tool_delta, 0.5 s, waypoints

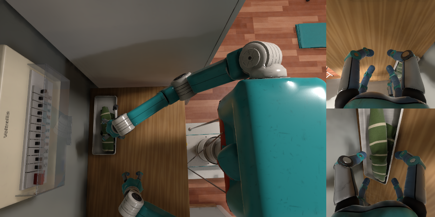R -243 1026 86, -43 90 -2, 71 32 -63, 84, tips 0 -48 123, 48 0 123, 0 49 123, -48 0 123. L -134 1010 -136, -11 95 29, -70 13 -71, 44, tips 0 29 123, 29 0 123, 0 -29 123, -29 0 123. Base. Camera 1111, 0 98 18, 100 0 0

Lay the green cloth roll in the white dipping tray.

R533553438497503499500t500500500i500500500m500501500r500500500 L500500500500500500501t500500500i501500500m500499500r499500500 B500500500
